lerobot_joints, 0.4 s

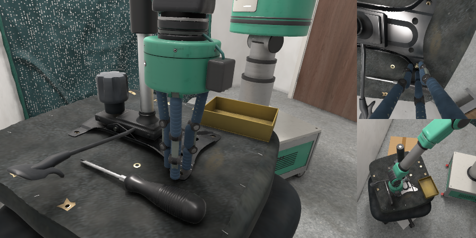R joints -38 65 24 52 -1 38 -47, 721 539 604, 1 0 -100, -100 8 -1, 20. Torso joints 155. Camera 859 807 829, -41 -81 -43, -90 44 3
{"j1.pos": -38.1, "j2.pos": 65.4, "j3.pos": 24.2, "j4.pos": 52.4, "j5.pos": -0.5, "j6.pos": 37.6, "j7.pos": -46.9, "grip.pos": 16, "t1.pos": 154.9}

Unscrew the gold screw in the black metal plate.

{"j1.pos": -38.0, "j2.pos": 65.4, "j3.pos": 24.4, "j4.pos": 52.5, "j5.pos": -0.1, "j6.pos": 37.6, "j7.pos": 1.0, "grip.pos": 15, "t1.pos": 154.8}
